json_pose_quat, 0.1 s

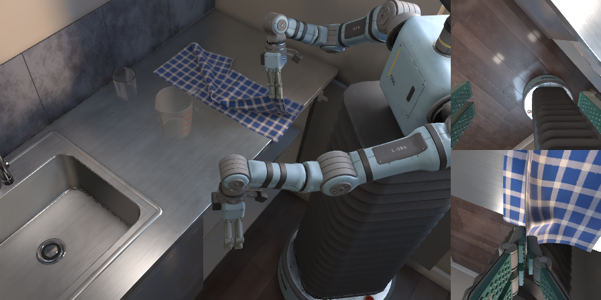R 328 -276 1028, -5 41 -91, -51 -79 -32, 2. L 552 212 1054, 0 0 -100, 0 -100 0, 120. Camera 675 782 2090, -11 -61 -78, -99 13 4
{"right": {"position": [0.328, -0.276, 1.028], "rotation": [0.194, -0.944, 0.256, 0.081], "gripper": 0.002}, "left": {"position": [0.552, 0.212, 1.054], "rotation": [0.001, -1.000, 0.000, 0.000], "gripper": 0.120}}

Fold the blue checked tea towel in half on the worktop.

{"right": {"position": [0.331, -0.244, 0.997], "rotation": [0.202, -0.920, 0.319, 0.103], "gripper": 0.000}, "left": {"rotation": [0.000, -1.000, 0.000, 0.000]}}
